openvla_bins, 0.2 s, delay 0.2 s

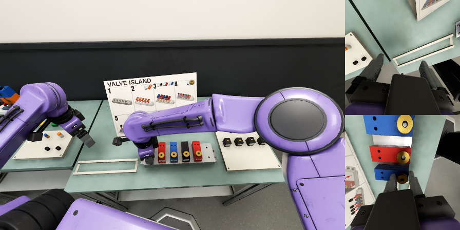R -98 169 547, 0 66 75, 27 72 -64, 31. L -359 88 527, 0 66 75, 84 41 -36, 92. Base. Head 14 49. Camera 602, 0 -66 -75

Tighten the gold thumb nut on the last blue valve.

128 128 128 128 90 85 85 128 128 128 128 128 128 249 128 128 128 128 128
